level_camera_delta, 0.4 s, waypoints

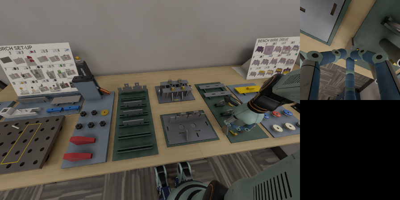R 409 464 226, 1 100 0, 99 -1 13, 7, tips 0 -16 143, 8 5 141, -8 5 141. Base. Camera 536, 0 77 64, 100 0 0

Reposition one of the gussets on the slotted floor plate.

R500507500499500500522t500493504i512506505m488506505 B500500500
